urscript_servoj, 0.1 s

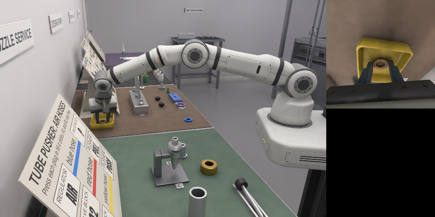R joints -5 71 43 -25 57 -106, 851 -12 24, 22 -33 -92, 84 54 0, 37. Torso joints 539. Base. Camera 425 1010 508, 13 -92 -37, -99 -14 0
servoj([-0.0833, 1.2361, 0.7448, -0.4277, 1.0024, -1.8514])
rq_move(170)
set_torso([0.539])
set_base([0.000, 0.000, 0.0000])

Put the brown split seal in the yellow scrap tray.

servoj([-0.0827, 1.2392, 0.7484, -0.4294, 0.9959, -1.8490])
rq_move(255)
